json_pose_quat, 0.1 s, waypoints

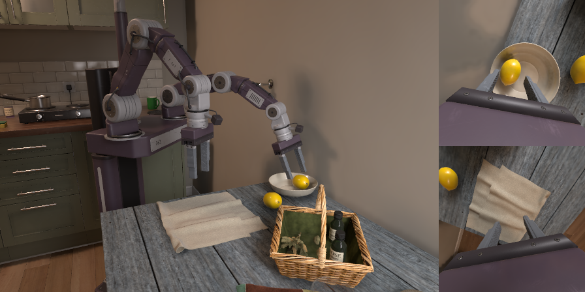R 413 -276 960, 0 0 -100, -11 -99 0, 59. L 659 96 853, 36 -2 -93, -57 -80 -20, 65. Camera 819 -1084 1297, -37 89 -27, 92 38 -1
{"right": {"position": [0.413, -0.276, 0.960], "rotation": [0.001, -0.998, 0.056, 0.000], "gripper": 0.059}, "left": {"position": [0.659, 0.096, 0.853], "rotation": [0.047, -0.931, 0.316, -0.176], "gripper": 0.065}}

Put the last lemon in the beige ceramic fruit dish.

{"right": {"position": [0.413, -0.277, 0.960], "rotation": [0.001, -0.998, 0.056, 0.001]}, "left": {"position": [0.623, 0.029, 0.885], "rotation": [0.047, -0.932, 0.315, -0.174], "gripper": 0.075}}
